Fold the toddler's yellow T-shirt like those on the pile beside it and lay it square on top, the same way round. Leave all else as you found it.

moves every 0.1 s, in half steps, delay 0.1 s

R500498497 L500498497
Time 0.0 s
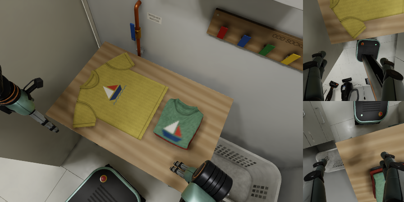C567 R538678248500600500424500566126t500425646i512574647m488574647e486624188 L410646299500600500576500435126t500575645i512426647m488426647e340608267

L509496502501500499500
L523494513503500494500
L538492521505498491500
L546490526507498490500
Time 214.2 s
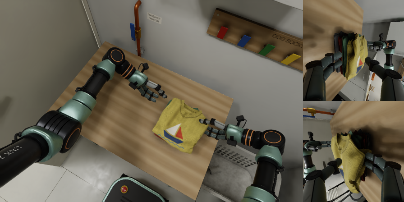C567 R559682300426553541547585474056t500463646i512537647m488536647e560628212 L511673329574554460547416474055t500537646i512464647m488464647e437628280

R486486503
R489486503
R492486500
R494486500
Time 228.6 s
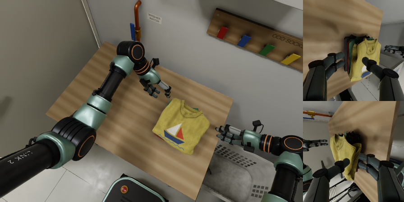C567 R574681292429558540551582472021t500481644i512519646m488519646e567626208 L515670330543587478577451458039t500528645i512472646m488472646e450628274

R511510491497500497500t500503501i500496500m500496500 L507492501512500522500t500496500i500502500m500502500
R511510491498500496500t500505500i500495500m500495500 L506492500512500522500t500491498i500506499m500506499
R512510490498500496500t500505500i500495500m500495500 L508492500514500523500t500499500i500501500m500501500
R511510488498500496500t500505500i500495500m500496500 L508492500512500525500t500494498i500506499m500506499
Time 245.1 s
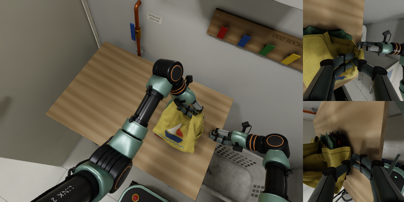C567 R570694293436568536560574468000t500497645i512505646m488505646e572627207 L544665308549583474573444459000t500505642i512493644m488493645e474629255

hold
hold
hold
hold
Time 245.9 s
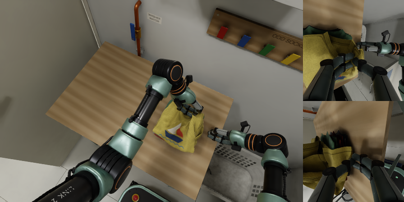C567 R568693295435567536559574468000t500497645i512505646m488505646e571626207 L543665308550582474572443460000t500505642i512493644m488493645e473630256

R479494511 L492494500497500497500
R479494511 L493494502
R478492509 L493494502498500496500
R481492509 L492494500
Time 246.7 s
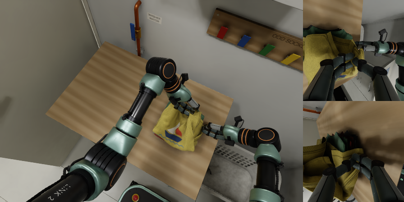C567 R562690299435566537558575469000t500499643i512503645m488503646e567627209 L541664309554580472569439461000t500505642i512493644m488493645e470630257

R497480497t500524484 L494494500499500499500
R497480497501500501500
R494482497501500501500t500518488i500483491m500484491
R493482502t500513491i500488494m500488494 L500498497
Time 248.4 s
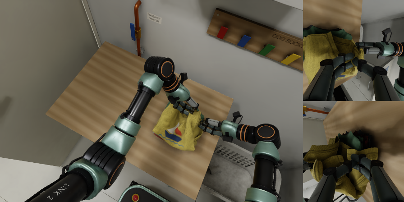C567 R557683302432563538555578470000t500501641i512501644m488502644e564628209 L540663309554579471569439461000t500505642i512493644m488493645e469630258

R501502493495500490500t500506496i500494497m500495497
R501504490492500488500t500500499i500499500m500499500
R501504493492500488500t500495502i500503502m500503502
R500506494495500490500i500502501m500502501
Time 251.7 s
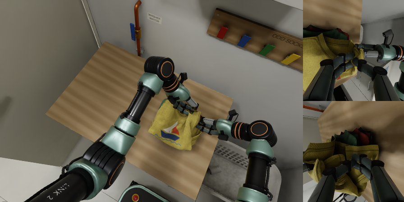C567 R554682301437569536560573467000t500494644i512507646m488507646e559630207 L540663309554579471569439461000t500505642i512493644m488493645e469630258

R512490481503500506500t500493502i500505501m500505501
R512490481503500506500t500491501i500508501m500508501
R512492481503500506500t500496500i500504500m500504500
R510498480503500506500t500492500i500508500m500508500
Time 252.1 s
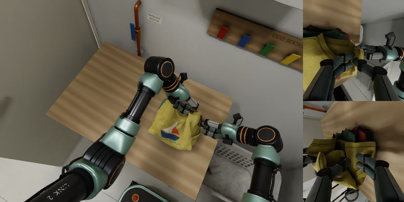C567 R557680297434566537558576469015t500483646i512515647m488515647e561632204 L540663309554579471569439461000t500505642i512493644m488493645e469630258

R509504478503500506500t500497500i500503500m500503500
R506510479505500507500t500493500i500508500m500507500
R506510479505500507500t500497500i500504500m500504500
R507508477503500506500t500492500i500508500m500508500
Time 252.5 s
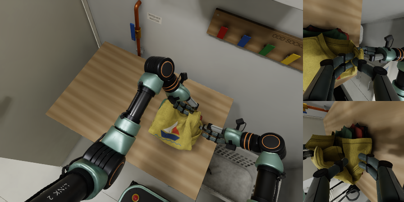C567 R558682293431561539554579471028t500477646i512522647m488522646e563633200 L540663309554579471569439461000t500505642i512493644m488493645e469630258

R507508477502500507500t500497500i500503500m500504500
R506510476503500508500t500493500i500507500m500507500
R505510477505500507500t500497500i500503500m500503500
R501510484t500494500i500506500m500506500
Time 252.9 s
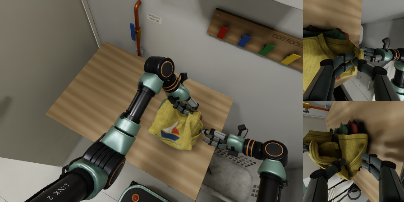C567 R560684288428557541550582473041t500470646i512528647m488528647e564635196 L540663309554579471569439461000t500505642i512493644m488493645e469630258

R497512492501498501500t500497500i500503500m500503500
R493514496500498503500t500496500i500504500m500504500
R493514496500500503500t500497500i500503500m500503500
R491514495501500501500t500497500i500503500m500503500
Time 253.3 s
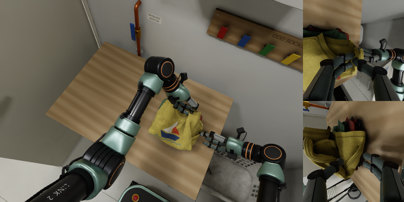C567 R559688288427556540549583474049t500466646i512532647m488532647e565635196 L540663309554579471569439461000t500505642i512493644m488493645e469630258

R491512495503500503500t500497500i500504500m500504500
R493512496i500503500m500503500
R493512496
R489508500t500499500
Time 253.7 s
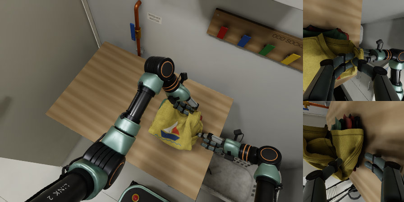C567 R557690287426554541548584475054t500464646i512535647m488535647e564635196 L540663309554579471569439461000t500505642i512493644m488493645e469630258

R482504505
R481498509
R478496509
R479498508
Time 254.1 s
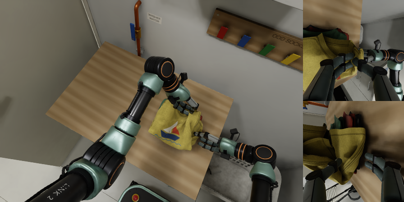C567 R554691289426554541548584475054t500464646i512535647m488535647e562635197 L540663309554579471569439461000t500505642i512493644m488493645e469630258

R482498508
R490488507
R499478507
R503474506
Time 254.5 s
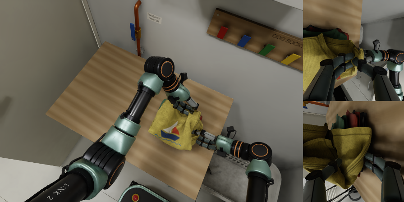C567 R552689291427554541548584474054t500464646i512535647m488535647e561635198 L540663309554579471569439461000t500505642i512493644m488493645e469630258

R503474506
R503472506
R502472507t500501500i500499500m500499500
R502478510
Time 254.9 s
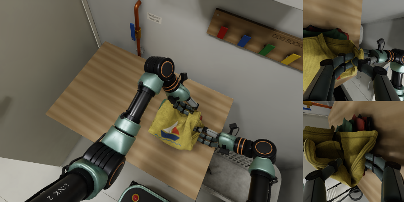C567 R552683293427554541548584474054t500464646i512535647m488535647e561634199 L540663309554579471569439461000t500505642i512493644m488493645e469630258

R502482515
R502484518t500504499i500497499m500497499
R501486517t500501500i500499500m500499500
R501486517t500504500i500497500m500497500
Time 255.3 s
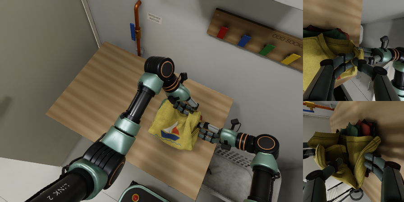C567 R553681296427554541548584475050t500466645i512533646m488533646e562632202 L540663309554579471569439461000t500505642i512493644m488493645e469630258

R499486516t500499500i500500501m500500501
R500488511
Rt500499500
hold
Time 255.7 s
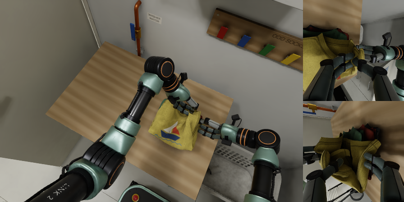C567 R553679299427554541548584474050t500466645i512533647m488533647e563631204 L540663309554579471569439461000t500505642i512493644m488493645e469630258

Ri500500499
hold
hold
R499500499
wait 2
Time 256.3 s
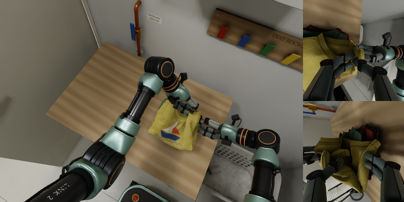C567 R553679299427554541548584474050t500466645i512533646m488533647e563631205 L540663309554579471569439461000t500505642i512493644m488493645e469630258

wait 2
R503496503i500499500m500499499
R506494508i500500501
R509494511t500506499i500496500m500495499
R507494510t500512498i500491499m500491499
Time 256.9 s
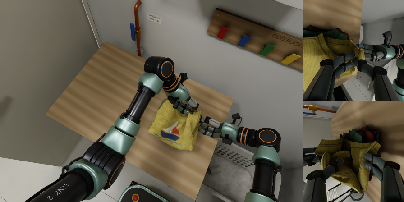C567 R554679301426554541548584475048t500467645i512533647m488532646e564629206 L540663309554579471569439461000t500505642i512493644m488493645e469630258

R509496508500500497500t500519495i500485497m500485497
R507494510t500499501i500499500m500499501
R503494508i500503501
R496490510499500499500t500492503i500504502m500505502
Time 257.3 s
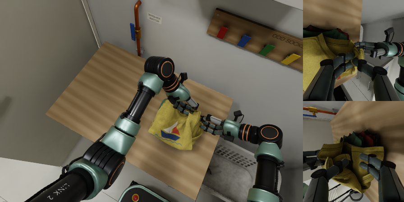C567 R556678303427555541549583474037t500473645i512527646m488526647e565627209 L540663309554579471569439461000t500505642i512493644m488493645e469630258

R493488510497500497500
R492490509i500501500
R490494507500500497500t500505499i500497499m500496499
R489496506t500503500i500497500m500497500
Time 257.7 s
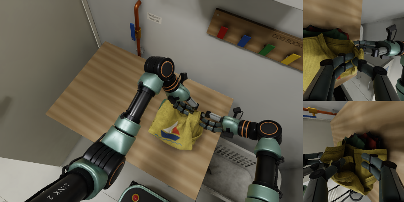C567 R555677305428557540550582473037t500473645i512527646m488526647e565626211 L540663309554579471569439461000t500505642i512493644m488493645e469630258

R487496505t500507498i500494499m500495499
R489498503499502499500t500501500i500498500m500498500
R489498503t500503499i500498499m500497499
R489498503500500497500t500507499i500495499m500494499
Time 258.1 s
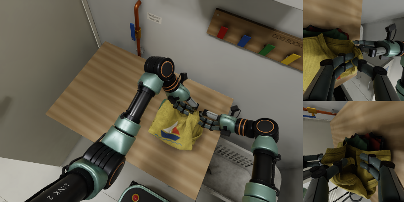C567 R552677307429558540551582472028t500477645i512523646m488523646e563626212 L540663309554579471569439461000t500505642i512493644m488493645e469630258

R492498500t500501500i500499500m500499500
R496498499t500497501i500501501m500502501
hold
hold
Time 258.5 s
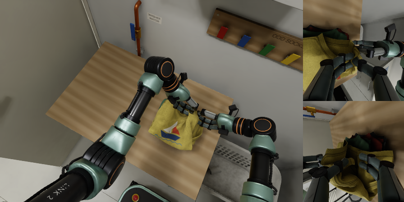C567 R551677307429558540551581473029t500477645i512522646m488523646e562625212 L540663309554579471569439461000t500505642i512493644m488493645e469630258

hold
R508496486t500498500i500502500m500502500
R516496474t500496500i500504500m500504500
R520498467500500503500
R520498467t500496500i500504500m500504500
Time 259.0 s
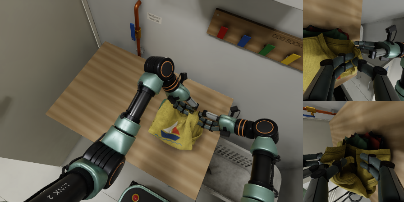C567 R554677304429558540551581473034t500474645i512525647m488525647e563628208 L540663309554579471569439461000t500505642i512493644m488493645e469630258

R521498468
R520500469501500501500t500497500i500503500m500503500
R514508470
R510516468501500501500t500497500i500504500m500503500
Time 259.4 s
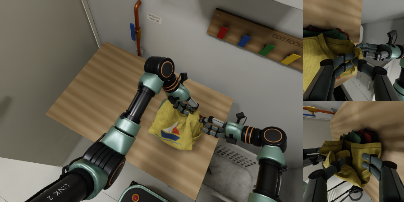C567 R558677298428557540550582473041t500470645i512528647m488528647e565631203 L540663309554579471569439461000t500505642i512493644m488493645e469630258

R504518469i500503500
R506520467500500503500t500496500i500504500m500504500
R507520469m500503500
R506520470501500501500m500503500
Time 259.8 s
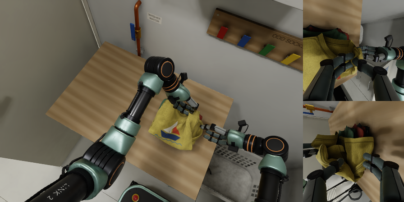C567 R559682292428556541549583473047t500467645i512532647m488532647e565634198 L540663309554579471569439461000t500505642i512493644m488493645e469630258

R499520480
R494522489501500501500t500498500i500502500m500502500
R490520496
R490520496t500498500i500502500m500502500
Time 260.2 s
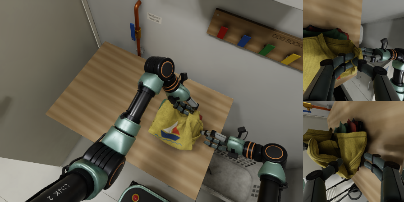C567 R559686288427555541548584474051t500465645i512534647m488534647e565635196 L540663309554579471569439461000t500505642i512493644m488493645e469630258

R488520495501500501500
R488518495
R486512501i500501500
R482504505
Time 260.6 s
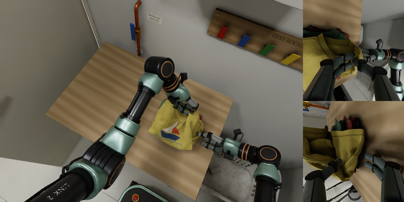C567 R557691288427554542548584475054t500464645i512535647m488535647e564635196 L540663309554579471569439461000t500505642i512493644m488493645e469630258

R479498508
R481498509
R482498508
R482498508
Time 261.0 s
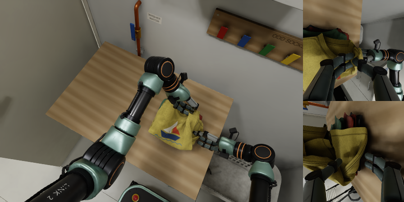C567 R553691290427554541548584475054t500464645i512535647m488535647e562634198 L540663309554579471569439461000t500505642i512493644m488493645e469630258

R489488506
R497480506
R503474506
R503474506
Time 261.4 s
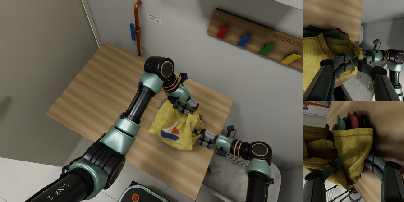C567 R552689292427554541548584474054t500464645i512535647m488535647e561634199 L540663309554579471569439461000t500505642i512493644m488493645e469630258

R503474506
R503476506t500501500i500499500m500499500
R500478508
R499484513
